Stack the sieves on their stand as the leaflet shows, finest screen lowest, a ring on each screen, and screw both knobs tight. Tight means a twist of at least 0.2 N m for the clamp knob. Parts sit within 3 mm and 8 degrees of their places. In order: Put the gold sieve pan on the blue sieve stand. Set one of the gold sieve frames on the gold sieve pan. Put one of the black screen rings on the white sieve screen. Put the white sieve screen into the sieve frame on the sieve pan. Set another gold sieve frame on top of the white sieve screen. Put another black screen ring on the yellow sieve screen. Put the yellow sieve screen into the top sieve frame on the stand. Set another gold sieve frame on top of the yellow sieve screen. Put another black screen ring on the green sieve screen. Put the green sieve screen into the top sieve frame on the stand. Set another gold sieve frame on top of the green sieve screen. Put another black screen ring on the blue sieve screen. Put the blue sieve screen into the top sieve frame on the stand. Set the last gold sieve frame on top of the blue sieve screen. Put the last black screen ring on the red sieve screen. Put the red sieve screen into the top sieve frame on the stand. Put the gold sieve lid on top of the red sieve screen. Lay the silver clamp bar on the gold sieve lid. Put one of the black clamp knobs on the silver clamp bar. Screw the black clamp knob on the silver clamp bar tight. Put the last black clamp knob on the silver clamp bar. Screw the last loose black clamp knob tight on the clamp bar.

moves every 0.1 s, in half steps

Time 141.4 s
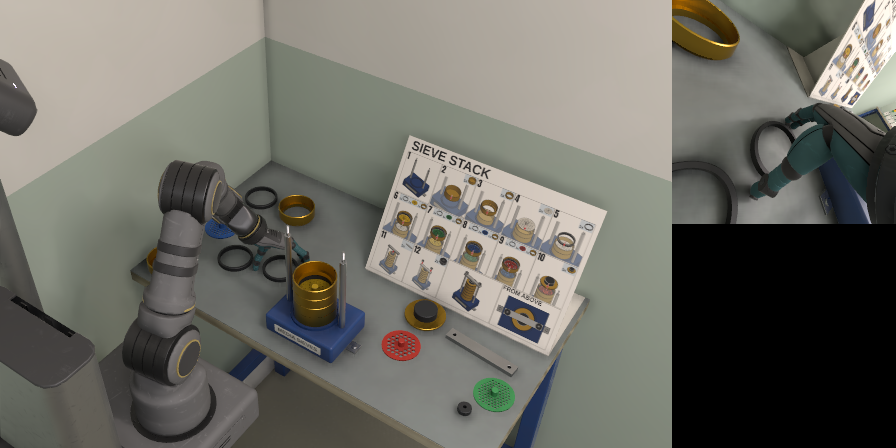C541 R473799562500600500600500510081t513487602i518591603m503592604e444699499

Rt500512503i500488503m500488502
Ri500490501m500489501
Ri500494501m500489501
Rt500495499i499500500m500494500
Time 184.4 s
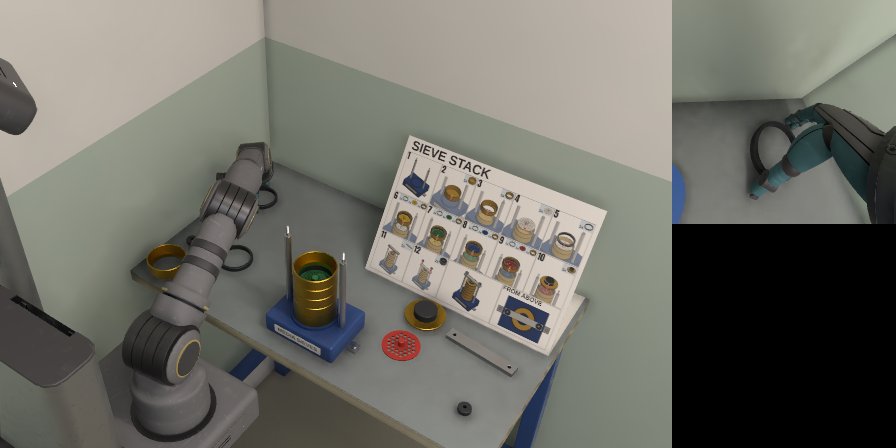C541 R458799621500600500508500600081t513489603i517589604m503591605e455726521

Rt500513501i500490501m500487500
Rt500506500i500495500m500489500
Rt500489497i500500501m500499501
Rt500497500i500493501m500498501
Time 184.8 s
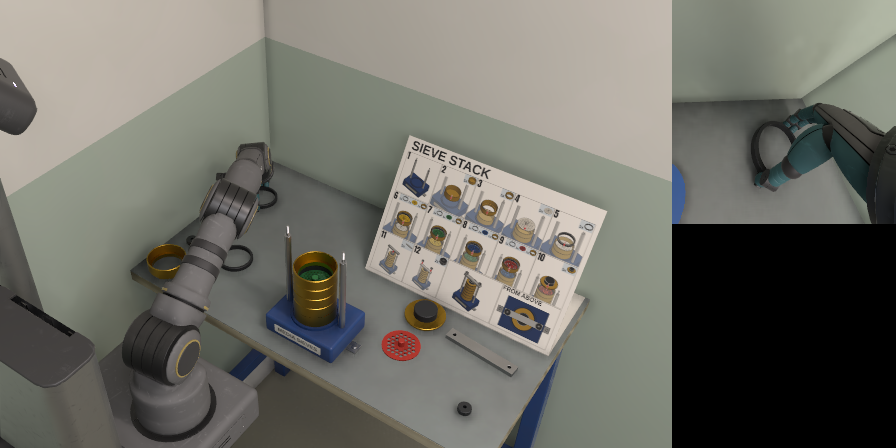C541 R458799621500600500508500600074t513495604i517581605m503582605e455726521

Rt500509502i500488501m500496501
Rt500519502i500484500m500492500
R503502499499500502500t500518502m500491500
Rt501522503i499481498m500487499
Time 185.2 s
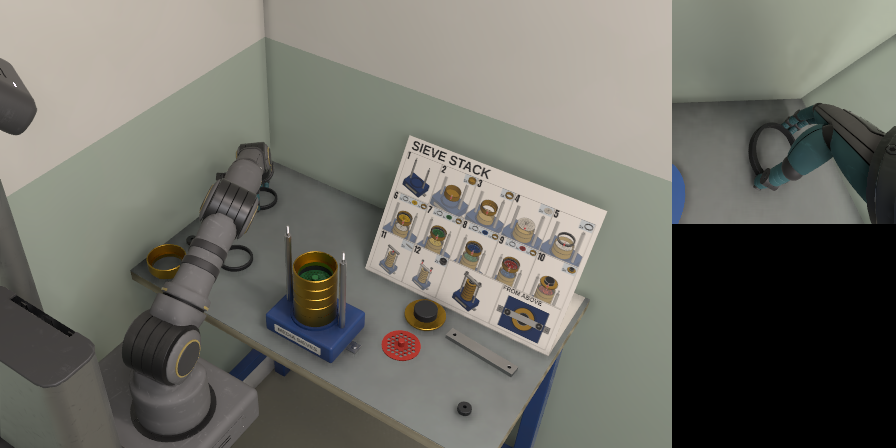C541 R458799621500600500508500600071t512495604i518577606m503579605e455726521

Rt501522503i499479498
R501502498t501523503i499480498
Rt502526503i500483499m500493500
hold
Rt502525503
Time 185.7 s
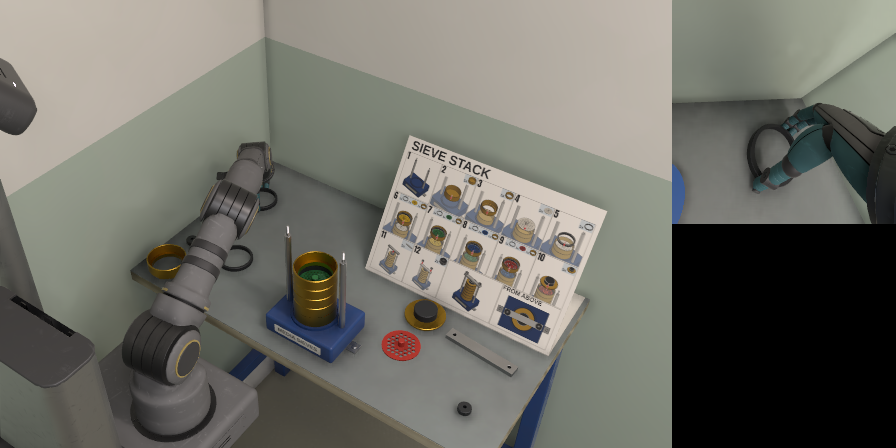C541 R458798621500600500508500600070t512492604i518574605m503576605e455726521

R501500498
R501498498
R501494498
R500488500
R500476500
R499466497
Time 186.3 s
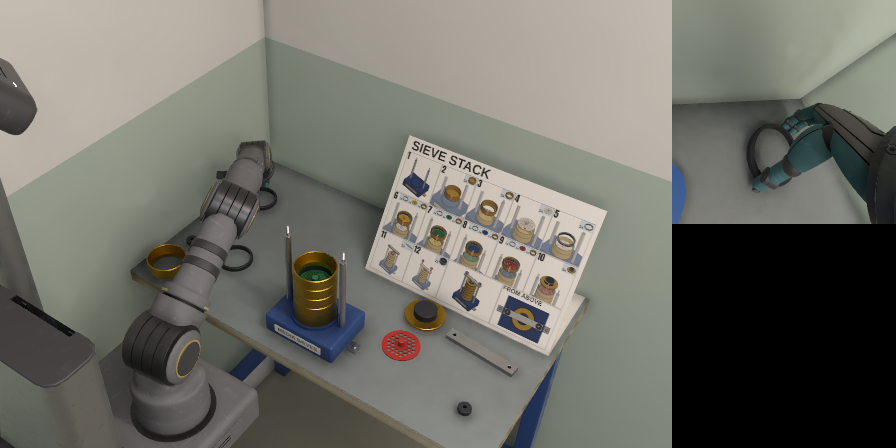C541 R458797621500600500508500600070t513492604i518574605m503576605e455725520

R490454486500492500500e510474480
R475450468500484500500e516460467
R455450444500472500500
R438458422500462500500
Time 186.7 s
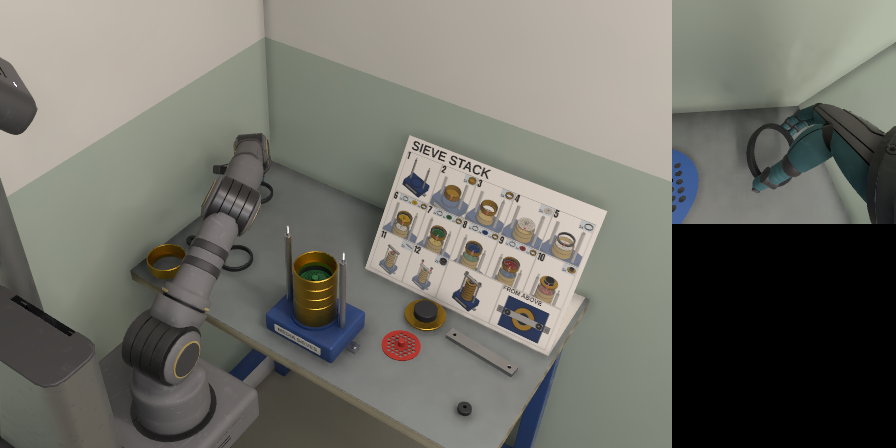C541 R456791619500600500503500600070t513492604i518574605m503576605e457720516

R426474407500454500500
R419490403500452500500
R425508409500454500500
R435520422499460502500
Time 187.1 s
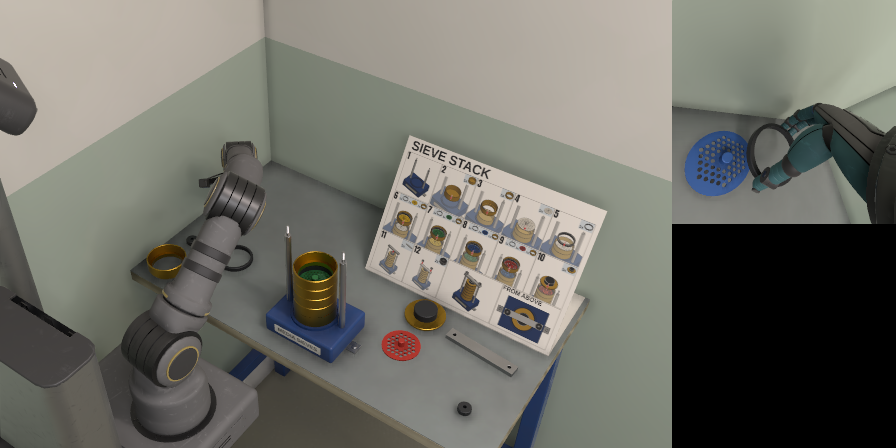C541 R444788604500600501478499598070t513492604i518574605m503576605e460711506

R453524443499470502500
R468524461499480502500
R481518477
R491514488
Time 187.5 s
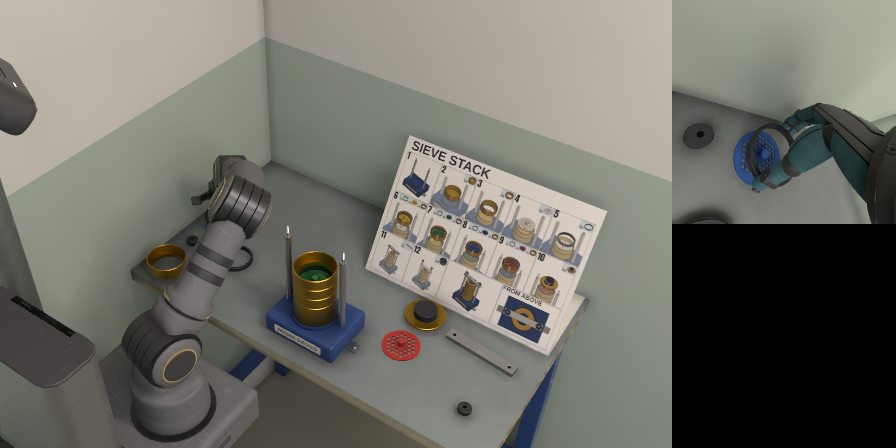C541 R437791596500600500466500594070t513492604i518574605m503575605e463710503

hold
hold
hold
hold
hold
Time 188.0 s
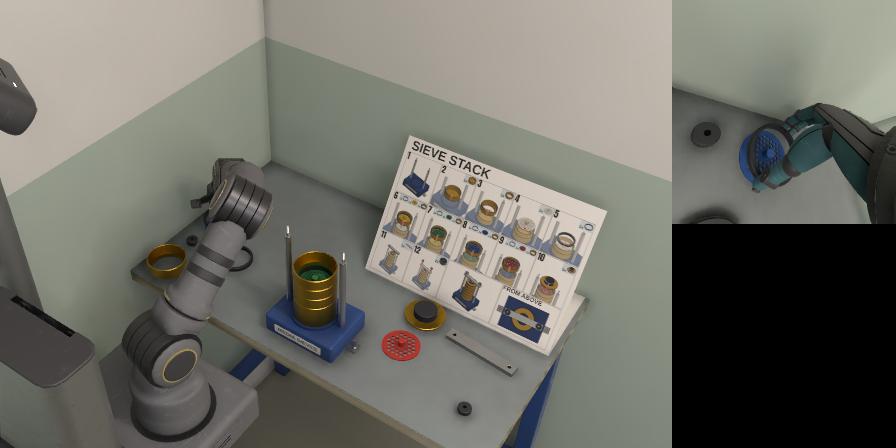C541 R437792596500600500465500594070t513492604i518574605m503575605e463710503

R501508503
R501516503
R501526503
R502528501
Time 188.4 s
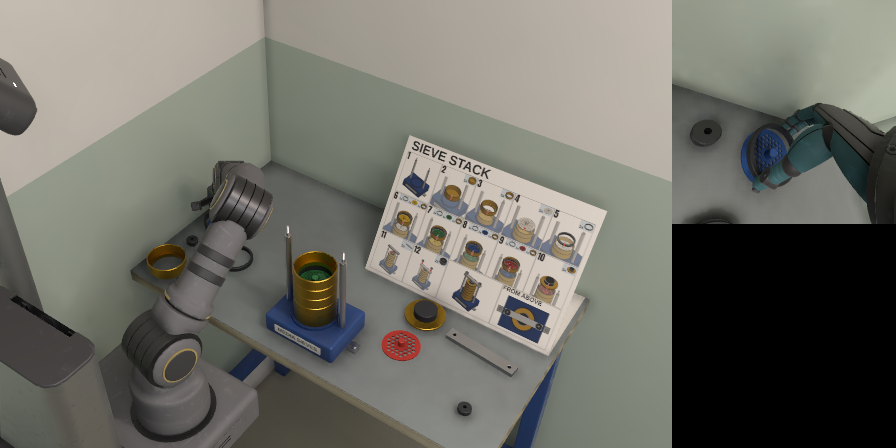C541 R437795596500600500465500594070t513492604i518574605m503575605e463711504

R502524501
R500518500i498483499m501493499
hold
hold
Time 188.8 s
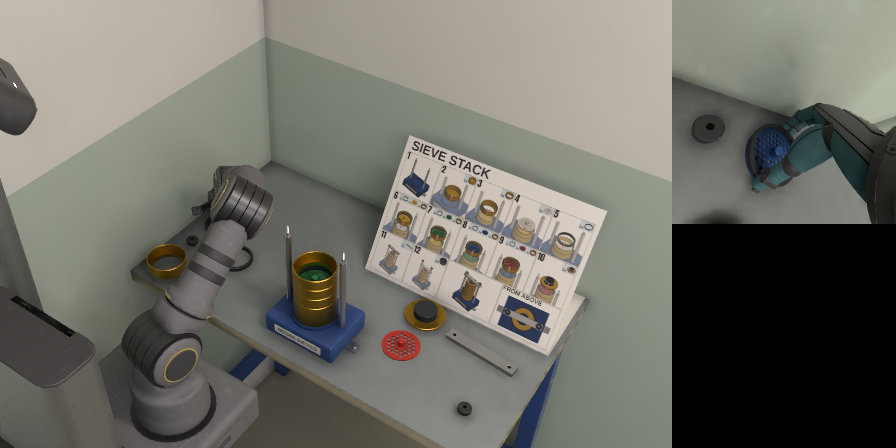C541 R437798596500600500465500594070t513492604i517574605m503575605e463712506

hold
Rt501518503i499487500m501495500
Rt500506501i500496500m500498500
Rt500499500i500501500m500501500
Rt500499500i500501500m500501500
Rt500499500i500502500m500502500
Rt500499500i500502500m500503500
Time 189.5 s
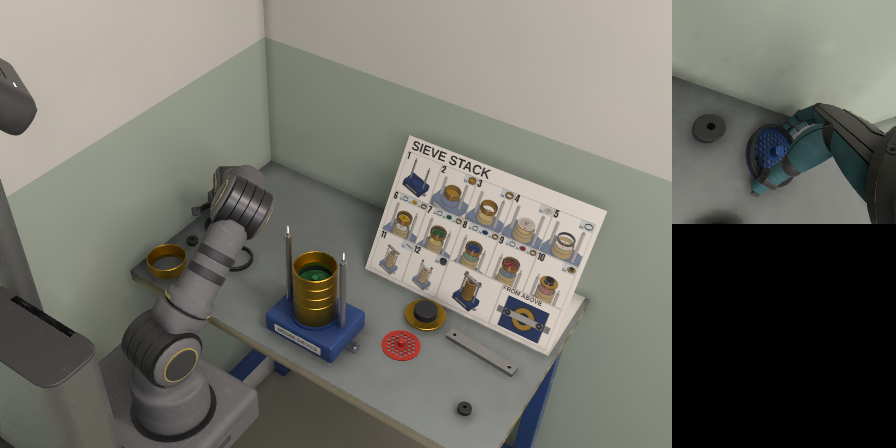C541 R437798596500600500465500594075t513489603i517576605m503577605e463713506

Rt500496498i500507500m500507500
Rt500491495i500514498m500514499
Rt500494497
Rt500498499
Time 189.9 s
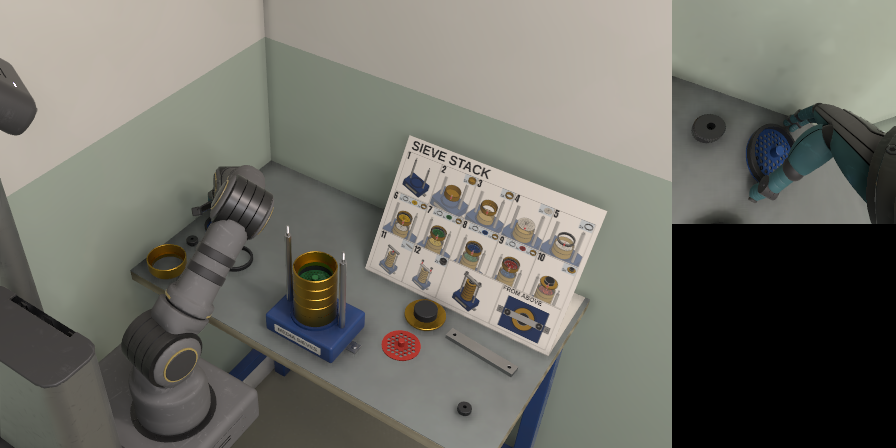C541 R437798596500600500465500594081t513483600i517589604m503589605e463713506

Rt500503501
R500488500t500504502
R501476498
R505468496
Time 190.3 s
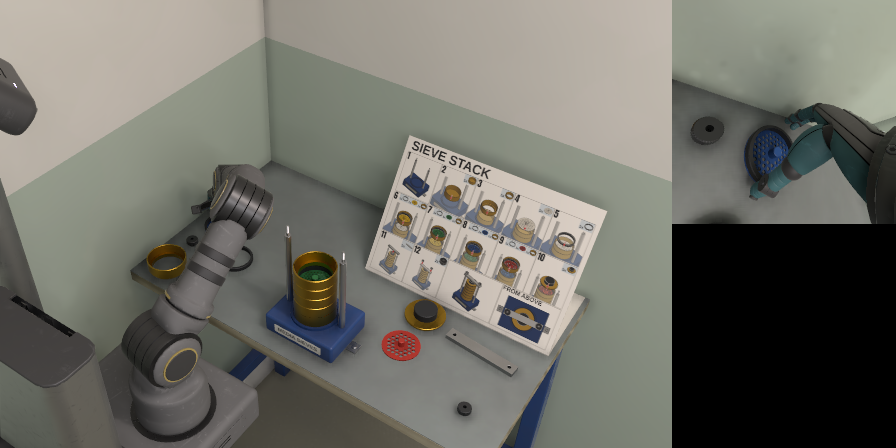C541 R437796596500600500465500594081t513486602i517591603m503592604e463712505

R508468491
R506478490
R504486493
hold
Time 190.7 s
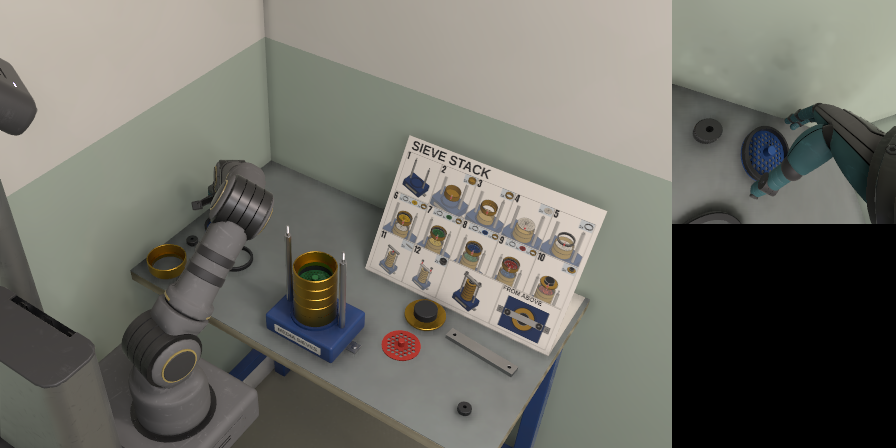C541 R437793595500600500465500594081t513487602i517591603m503592604e463710503

Rt500503501i500497501m501497501
Rt500508502i500492502m501491501
Rt500511502i500489502m500488501
Rm500488500
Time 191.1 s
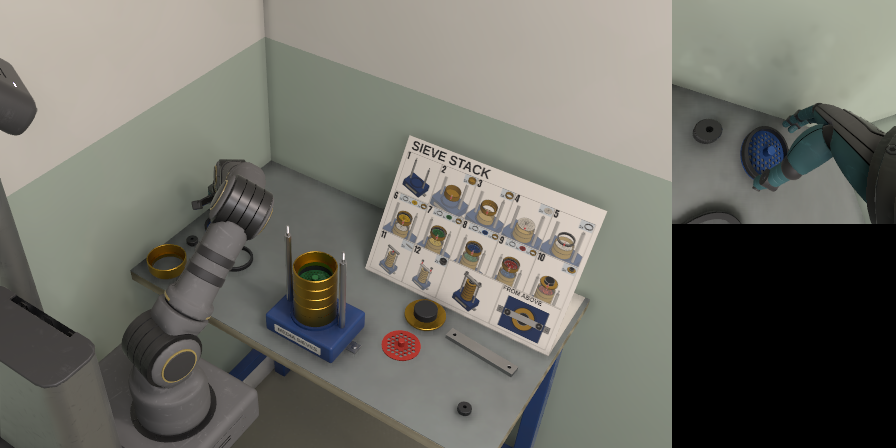C541 R437793595500600500465500594074t513495604i517582605m504582605e463710503

Rt500511501i500490500m500488500
Rt500513500i500489500m500488500
Rt500513500i500489500m500488500
Rt500511500i500488500m500490500
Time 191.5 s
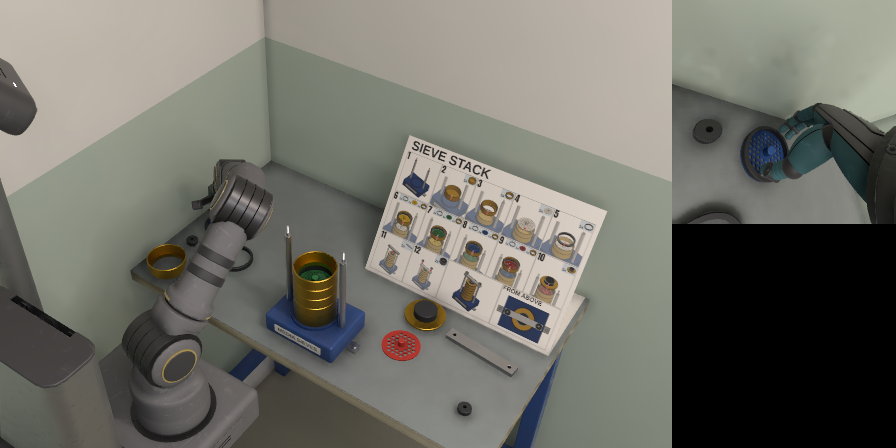C541 R437793595500600500465500594047t513509604i517570605m504568605e463710503

Rt500504500i500495500m500495500
Rt500504500i500495500m500497500
Rt500503500
Rt499500500i500499500
Rt500505499i500496499m500497499
Rt500502500i501499500m500499500
Rt500505500i500496500m500498500
Rt500500501i500501500m500501500
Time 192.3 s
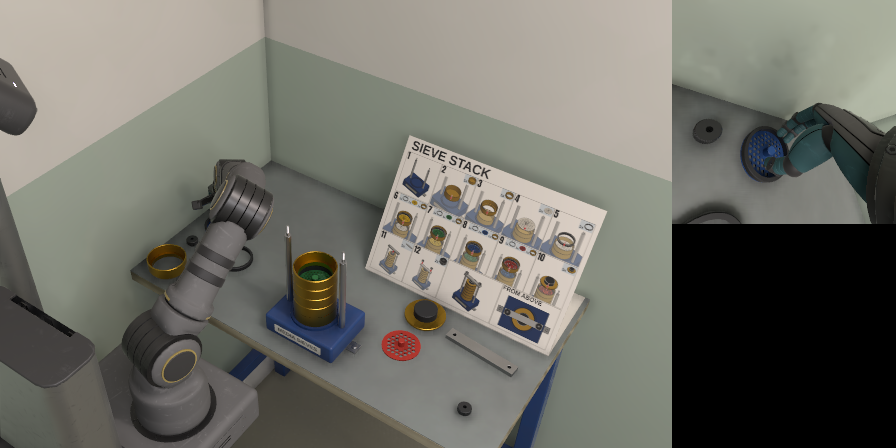C541 R437793595500600500465500594031t513517604i518561605m504562605e463710503

Rt500499500m500501500
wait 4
R501510498
R501518498
R501526498
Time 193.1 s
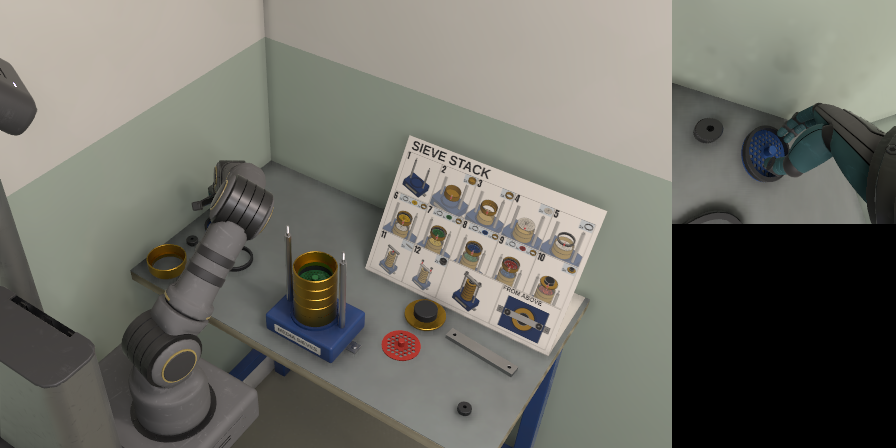C541 R437794595500600500465500594034t513516604i517562605m504563605e463710503

R502524501
R502518501
hold
hold
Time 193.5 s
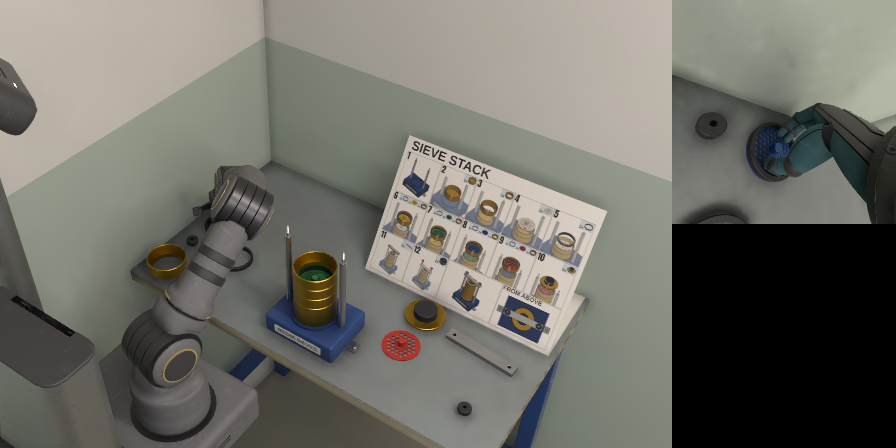C541 R437797595500600500465500594034t513516604i517562605m504563605e463712504

Rt500503500i500498500m500498500
Rt500505500i500496500m500495500
hold
Rt500504500i500496500m500495500
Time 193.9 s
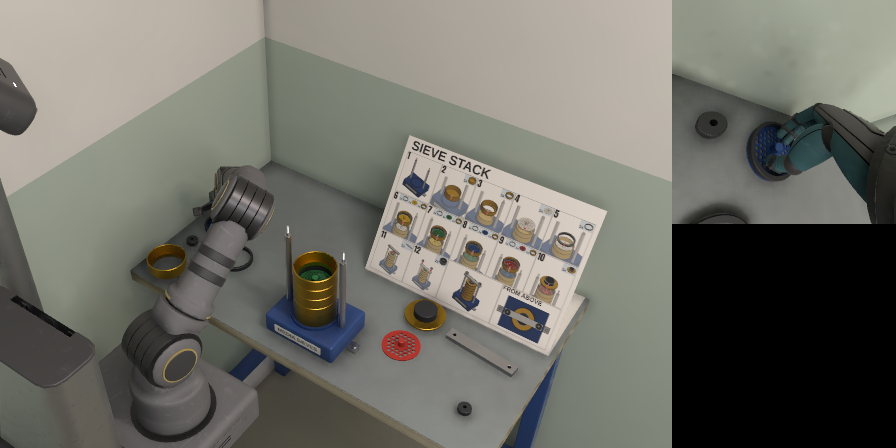C541 R438797595500600500465500594026t513520604i517559605m504558605e463712505

Rt500504500i500496500m500495500
Ri500496500
Rt500504500i500496500m500495500
Rt500504500i500496500m500495500
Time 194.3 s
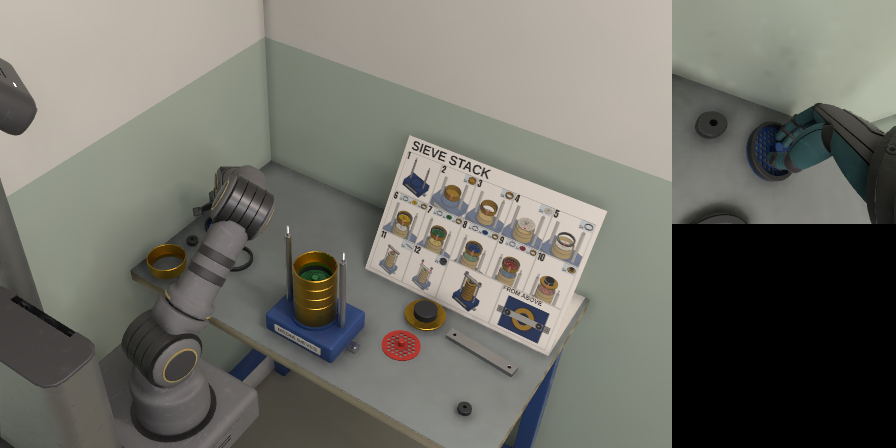C541 R438797595500600500465500594017t513524604i517554605m504553605e463712505

Rt500504500i500496500m500495500
Rt500504500i500496500m500495500
Rt500504500i500496500m500495500
Rt500504500i500496500m500495500
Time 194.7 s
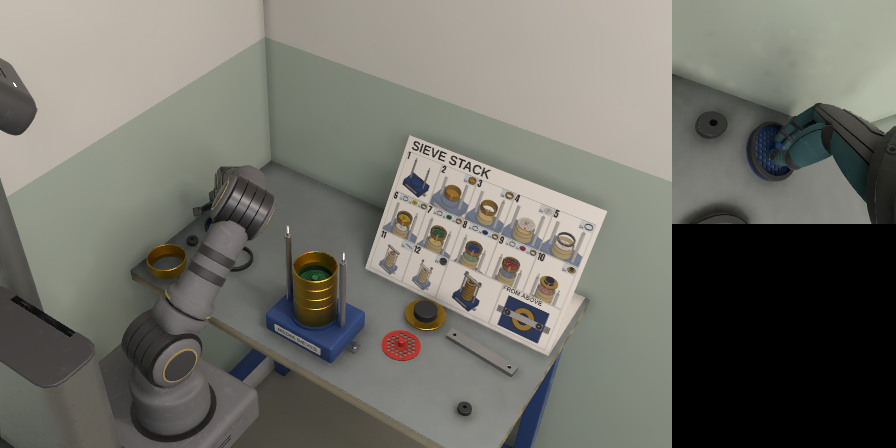C541 R438797595500600500465500594009t513528605i517550605m504548606e463712505

Rt500499500i500495500m500499500
Rt500503499i500499499m500499499
Rt500508497i500497498m500498498
Rt501513496i500496498m500497498
Rt501509498m500497499
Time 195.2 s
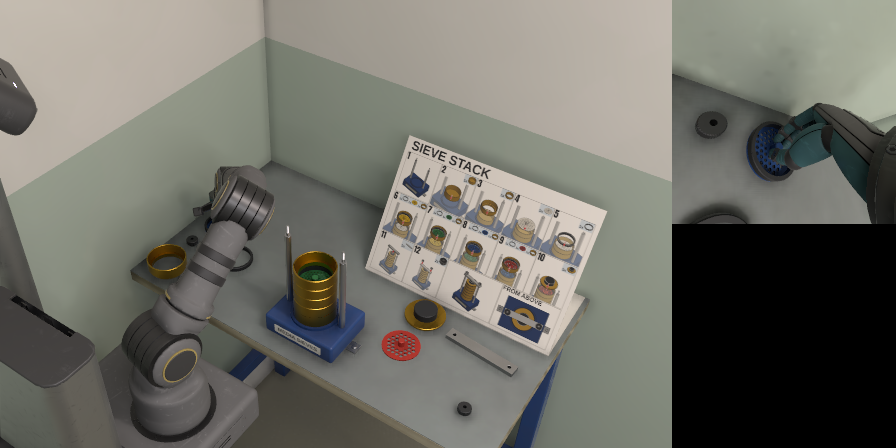C541 R438797595500600500465500594006t513529604i518549605m503547605e463712505

hold
hold
R501496498
R501494498
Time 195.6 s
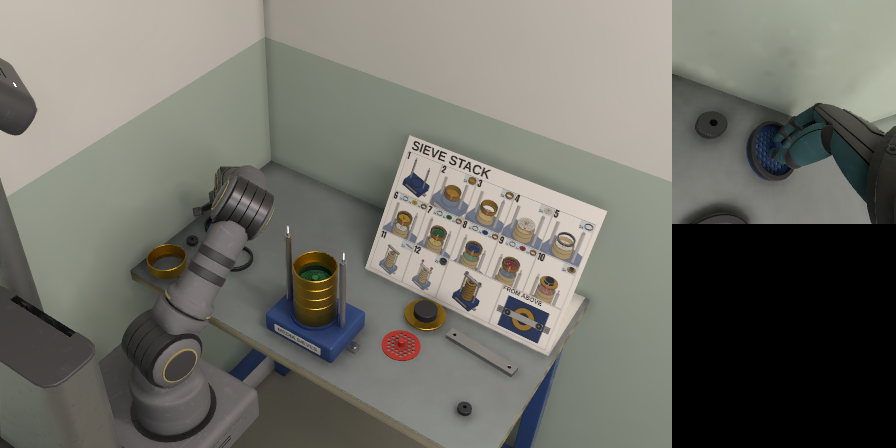C541 R438797595500600500465500594006t513529604i518549605m503547605e463712505

R501490498
R500486500
R500476500
R503466499
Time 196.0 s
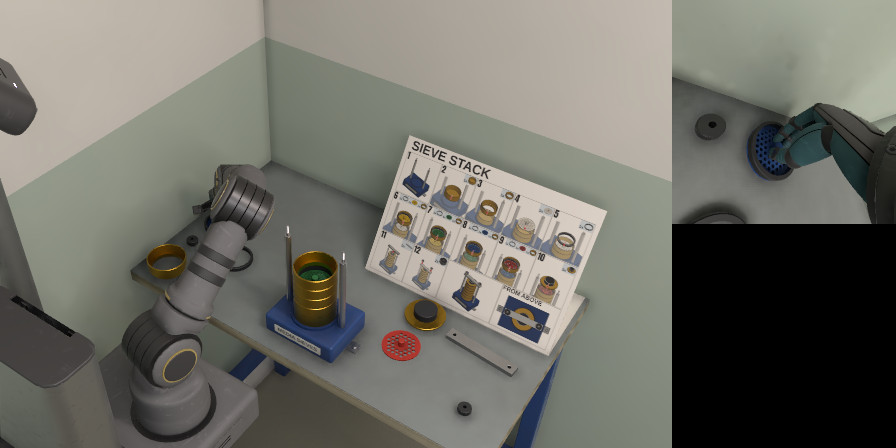C541 R438795595500600500465500594006t513529604i518549605m503547605e463711504

R512448489500502500500
R524430477500506500500
R546416456500510500500
R566410435500516500500
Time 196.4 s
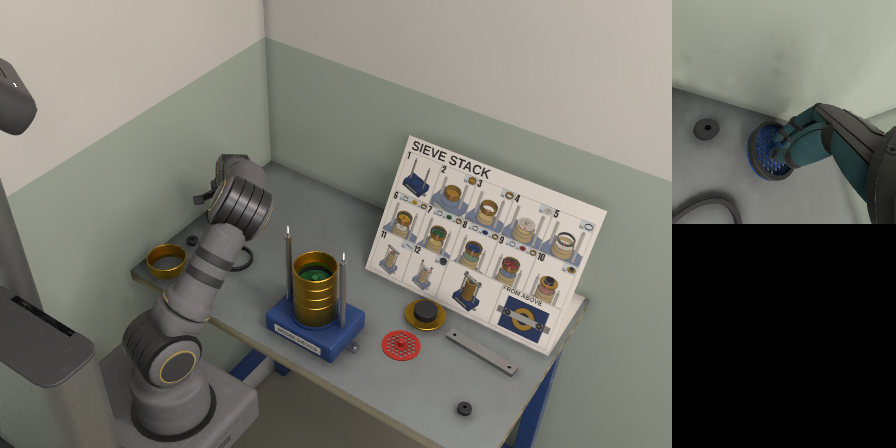C541 R440786592500600500467500594006t513529604i518549605m503547605e463707498

R583412420500520500500t500508497i499494498e503450393
R591416410498522499500t500510496m500496498
R597424405497522501500t500511496i499493497
R601430402497524501500
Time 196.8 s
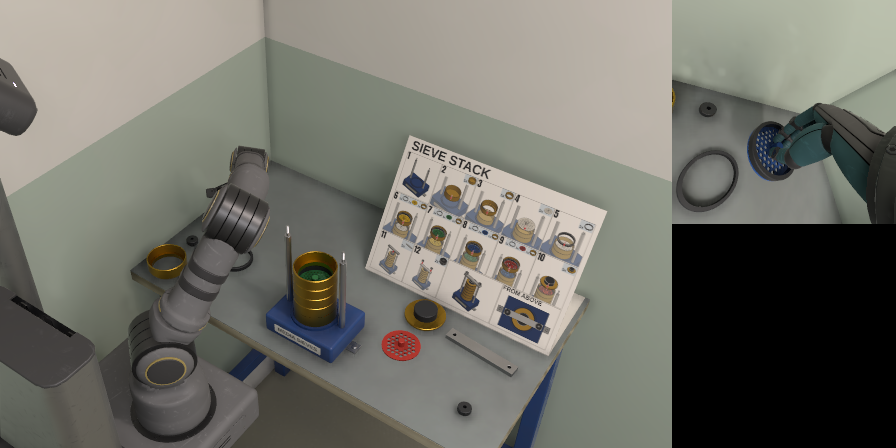C541 R453773580500600501477499597005t513530604i517549605m503547605e463699481

R603434399497524501500t500510497
R604436397497524501500
R603438394498524499500
R603440394500526500500
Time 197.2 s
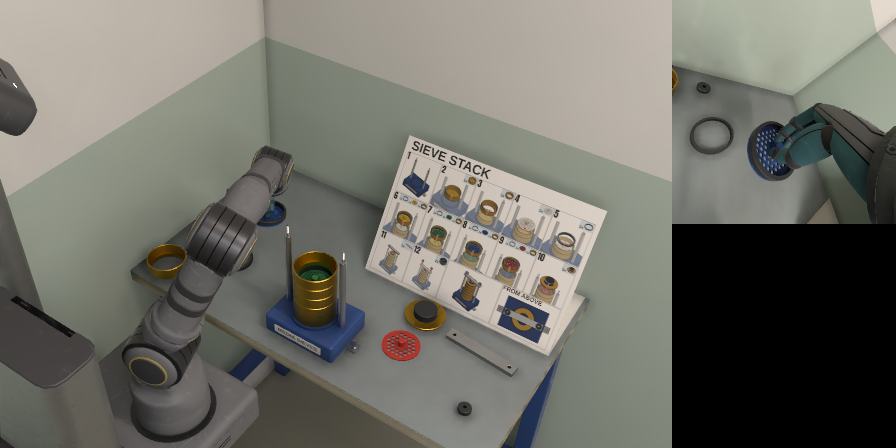C541 R469763565500600500490500599005t513530604i517549605m503546605e459695465

R601442393500526500500
R600442392499526502500
R596444387497526501500
R589446383497526501500
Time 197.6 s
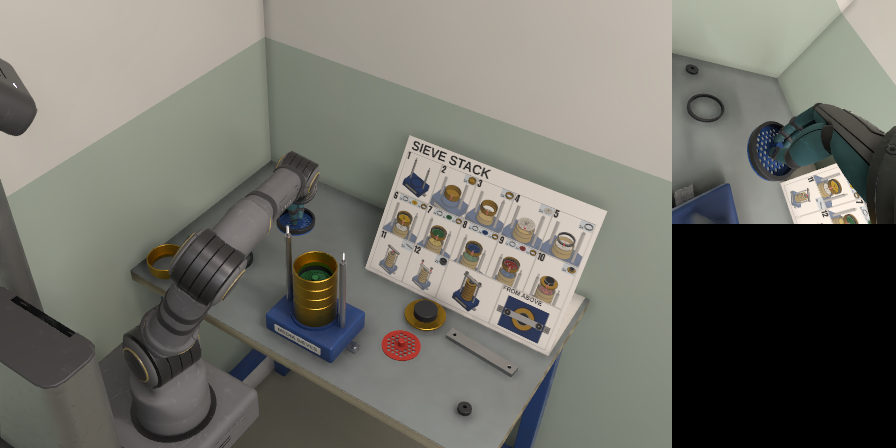C541 R484755549500600500503500600005t513530604i517549605m503546605e456696451

R574452377498528499500
R555462374500528500500
R530480380500524500500
R509496395500522500500
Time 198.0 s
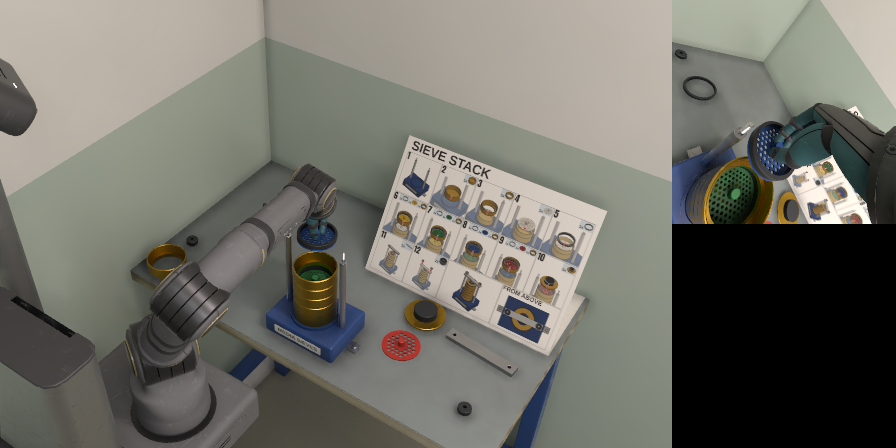C541 R493749531500600501517499598005t513530604i517549605m503546605e451699437

R497512421
R492520445498510499500t499510497i500493498m501496498
R493518470497506501500
R497514486t498506498i500495499m501497499
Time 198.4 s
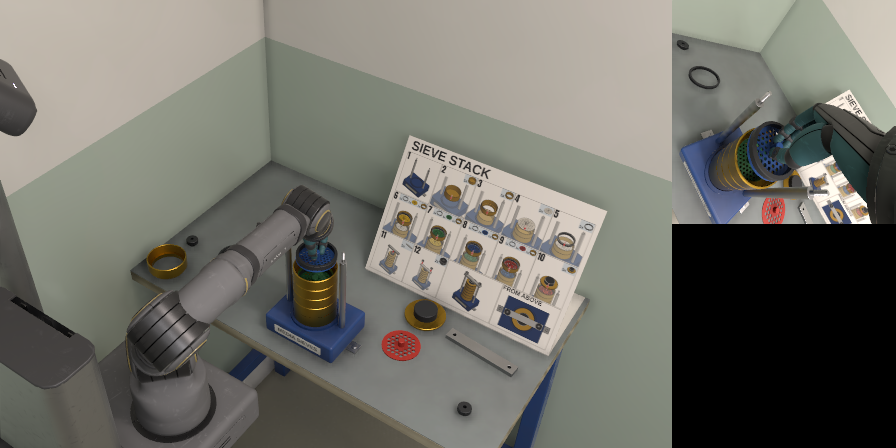C541 R492751520500600500524500597005t513530604i517548605m503547605e445702429

hold
Rt499507498
Ri500496498
hold
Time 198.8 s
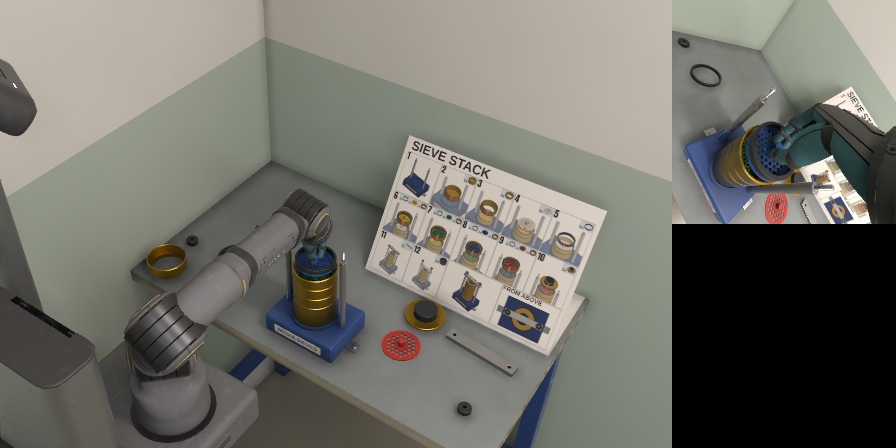C541 R492752519500600500525500597006t512529604i518548605m504547606e445702429

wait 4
R501500503
hold
hold
R502502501
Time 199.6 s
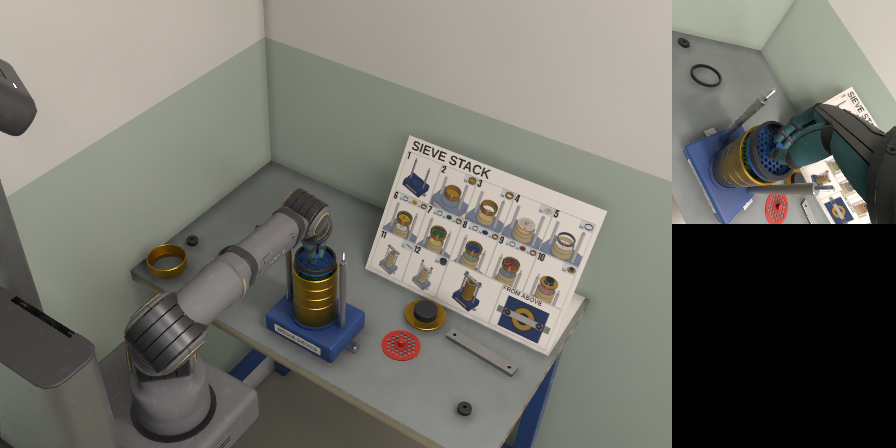C541 R492752520500600500525500597006t512529604i518548605m504547606e445702429

R502506501
R500508500t501508498m500496498
R500512500
R500514500
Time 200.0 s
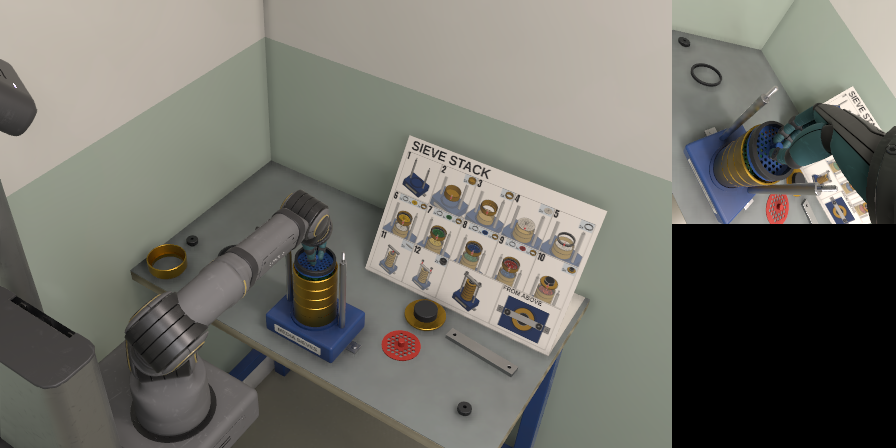C541 R492753520500600500525500597006t513529604i518548605m504547605e445702429

R502516501
R502516501
R501516503
R501516503
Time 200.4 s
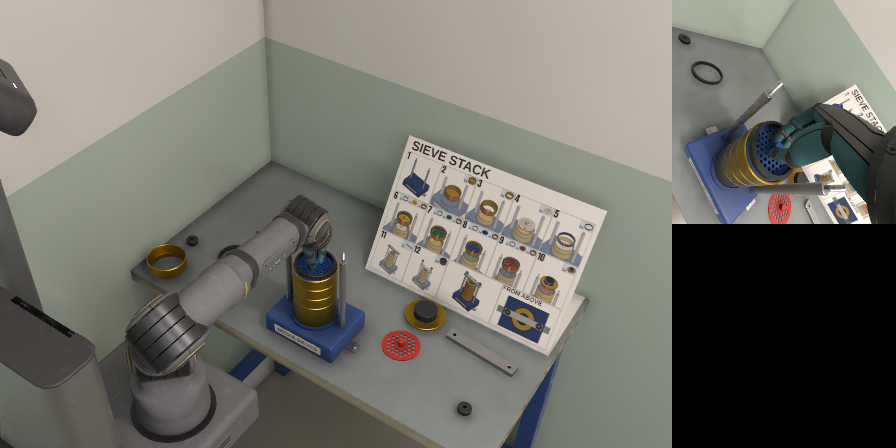C541 R492755520500600500525500597006t513529605i518548605m504547605e445703429

R501516503
R502516501
R502516501
R502516501
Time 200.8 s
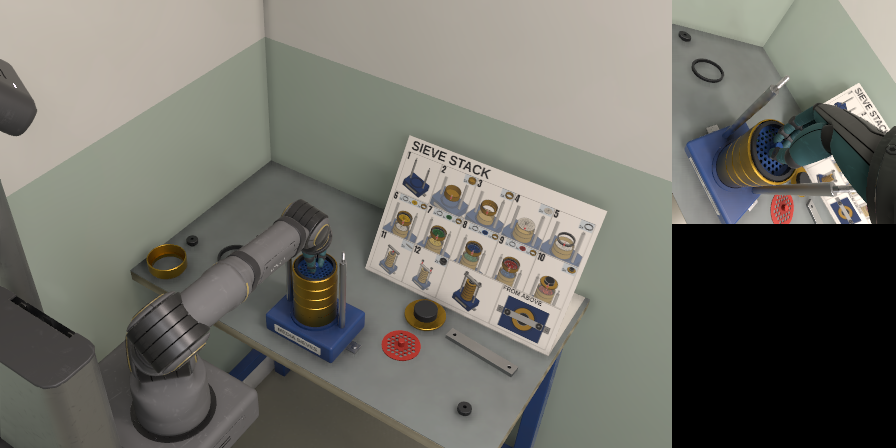C541 R492758520500600500525500597006t513529605i518548605m504547605e446703429

R499516502
R499514502
hold
R502504501
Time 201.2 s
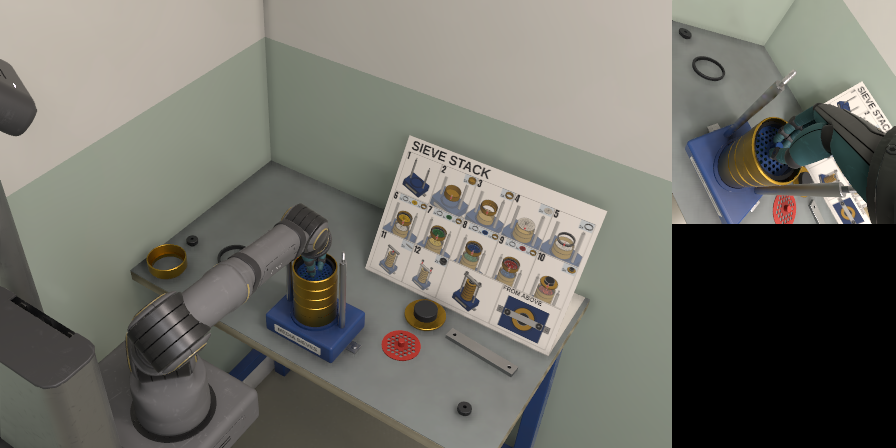C541 R492760520500600500525500597006t513529605i518548605m504547605e446703429

hold
Rt501509497i499495499
Rt501511496i499494498m500496498
R502500501
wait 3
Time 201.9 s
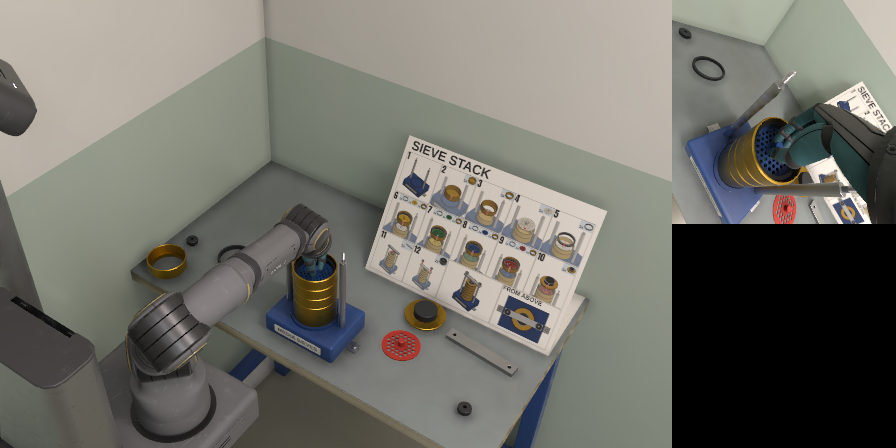C541 R492760520500600500525500597005t513530604i518548605m503546605e446703429

hold
Rt500506498i500497499m500498499
Rt500501500i500499500m500499500
Rt500499500i500501500m500501500
Rt500498500i500502500m500502500
Rt500498500i500502500m500503500
Rt500498500i500503500m500503500
Rt500495500i500506500m500508500
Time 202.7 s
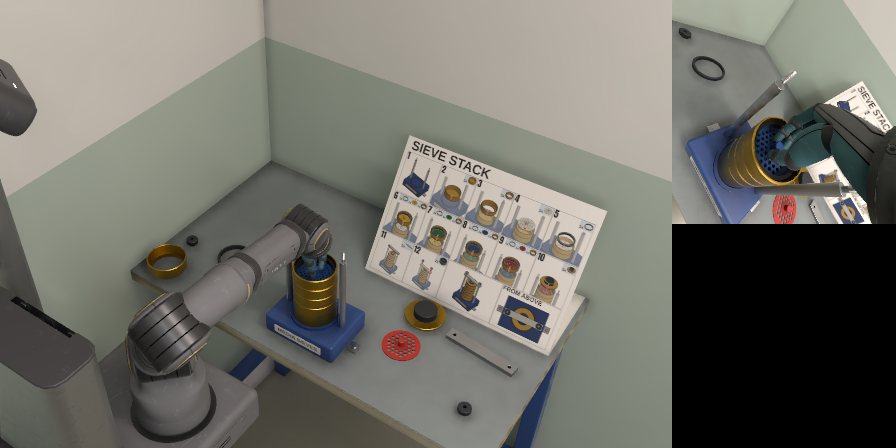C541 R492760520500600500525500597010t513527604i518551605m503549605e446703429

hold
hold
hold
R502492501
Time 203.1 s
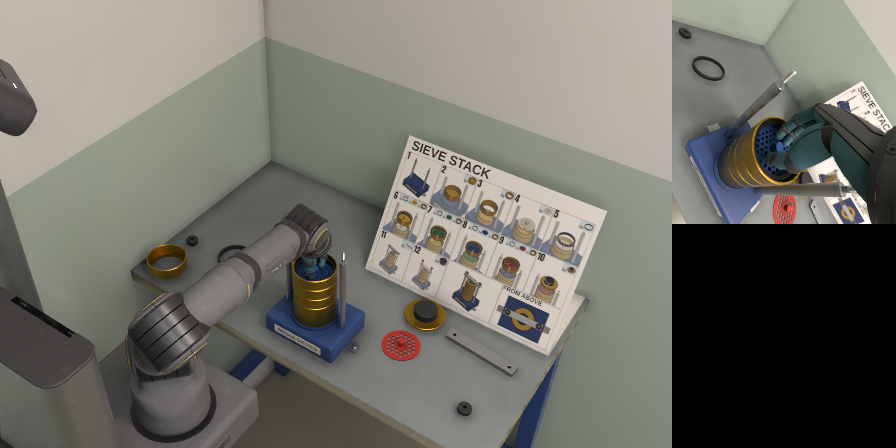C541 R492760520500600500525500597021t513523604i518556605m503556605e446703429

R502478501
R500462512t500495500i500505500m500505500
R501452533500496500500t500489500i500510500m500511500
R501452567501492498500t500484500i500515500m500515500
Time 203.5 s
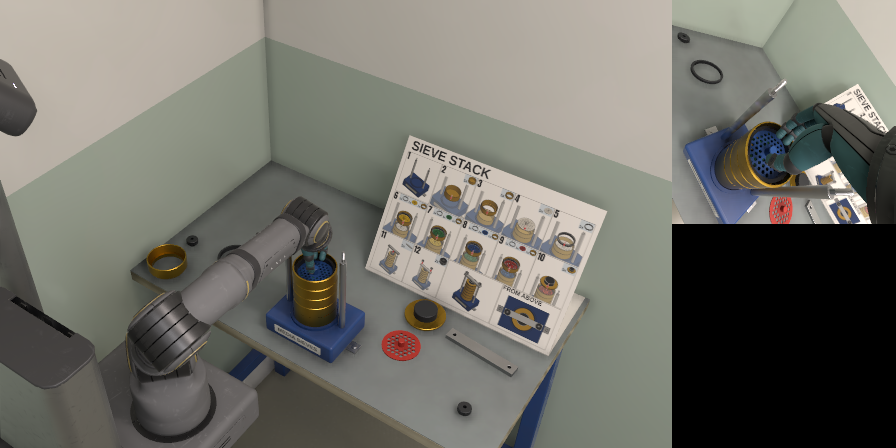C541 R492756521500600500525500597030t513519604i518561605m503561605e446702430

R497468604500488500500t500482500i500517500m501517500
R485488630500486500500t500481500i500517500m501518500
R466508642500486500500t500482499i500515500m500518500
R441524633503488499500t500482496i500518496m500518497
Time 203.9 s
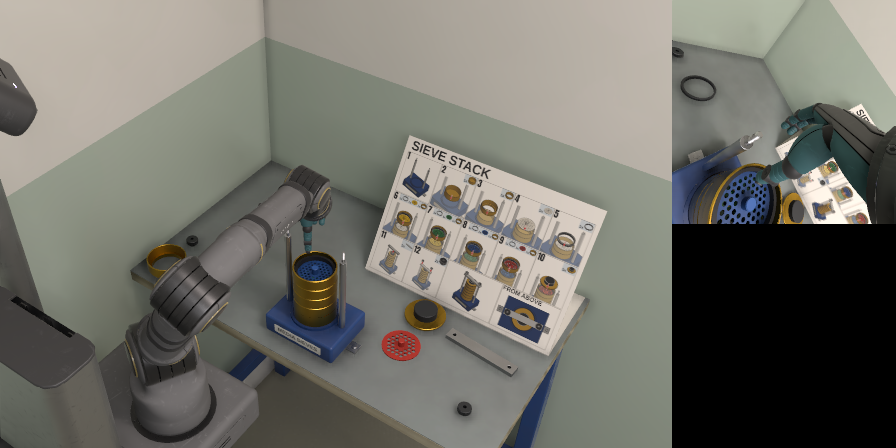C541 R490752538499600499518501598074t513496605i518582605m504583606e453697443

R412534612503492499500t500487495i500514495m500514496
R385542587t500491496e467472564
R367546563t500496498
R358548546t501498499
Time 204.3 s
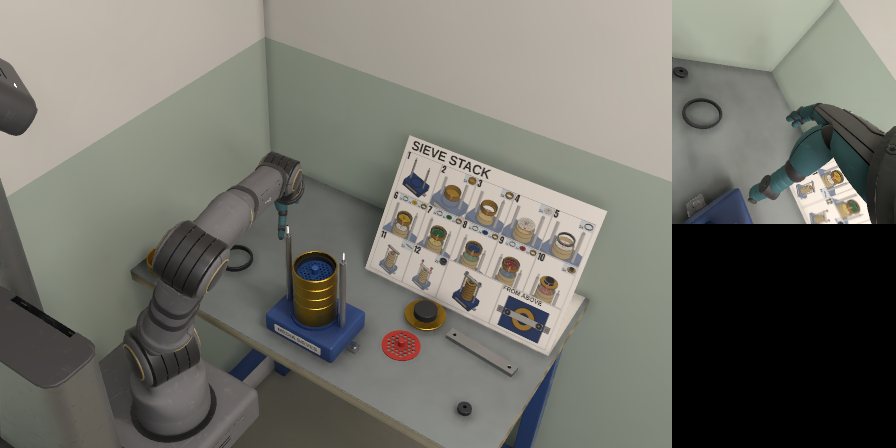C541 R475758553500600500515500599081t513483600i518595601m504596602e450692455

R354550534
R351550528e465490526
R350552522t499500500e473492528
R351552521e476492535
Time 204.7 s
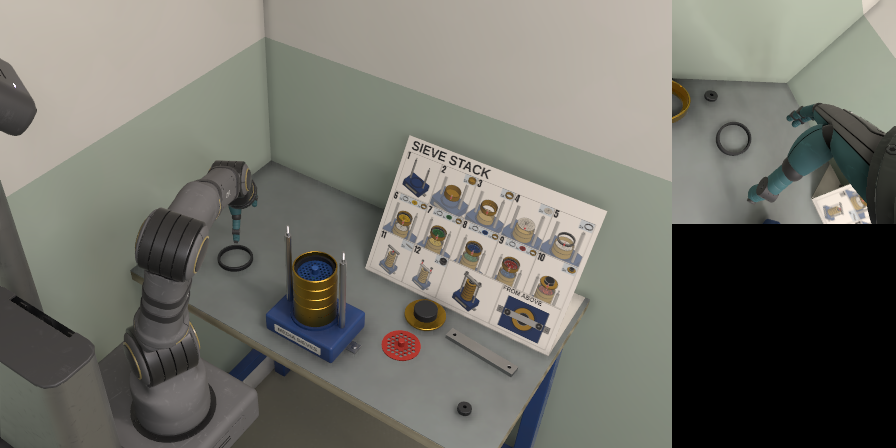C541 R453765558500600500515500599081t514483600i518596601m504597602e444690459

R352554519500502500500t499500500e471492543
R353558517e462492554
R354562515e449494563
R364566515501502503500e438496565
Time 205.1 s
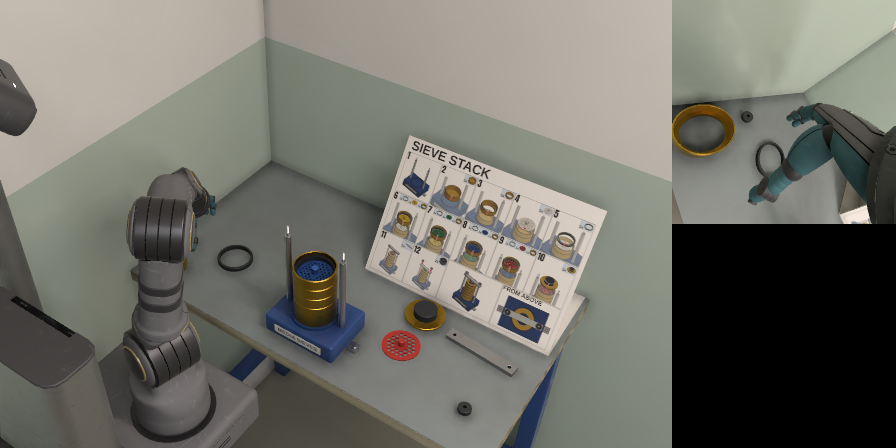C541 R430774561501600499516500599081t513483600i518596601m504597602e438689467

R385570511
R412566509
R440554505
R465540504
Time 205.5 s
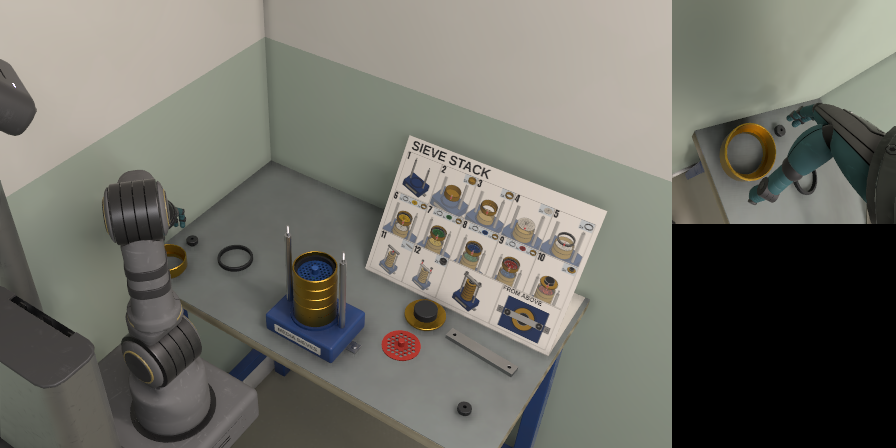C541 R415784563500600500516500599081t513483600i518596601m504597602e428689476

R483524501
R493514500
R500506500
R502502501
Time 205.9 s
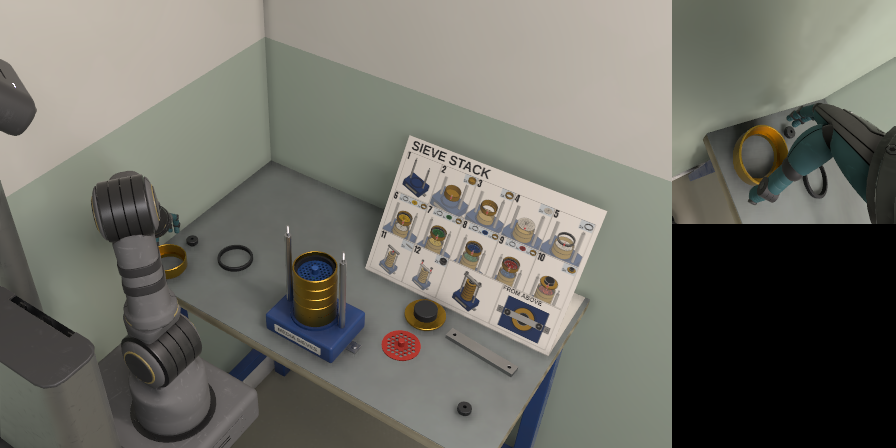C541 R412787563500600500516500599081t513483600i518596601m504597602e424690478

hold
hold
hold
R502512501e476504504
R500526500
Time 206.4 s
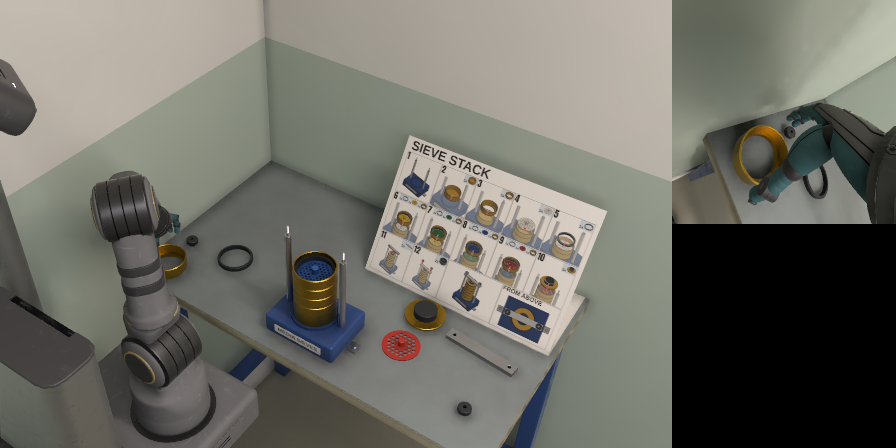C541 R412788563500600500516500599081t513483600i518596601m504597602e424690478

R499538502
R502540501
R502534501
R503526499
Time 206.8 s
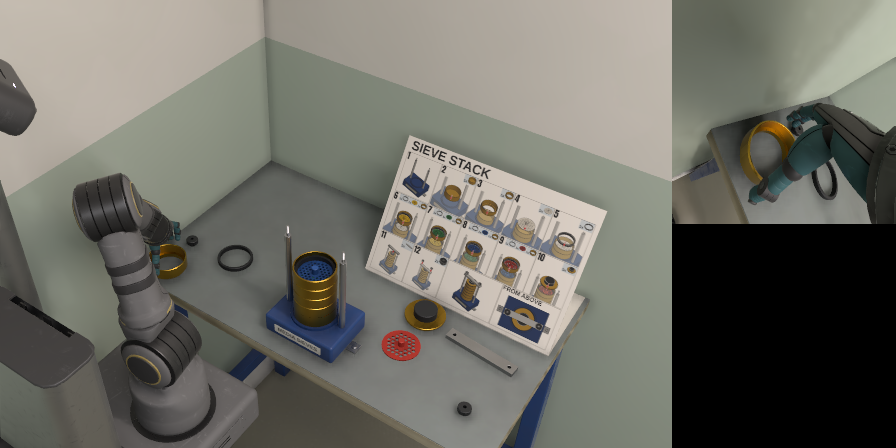C541 R412793563500600500516500599081t513483600i518596601m504597602e416692481

hold
R503508499
hold
Rt500504502i500497502m500497502
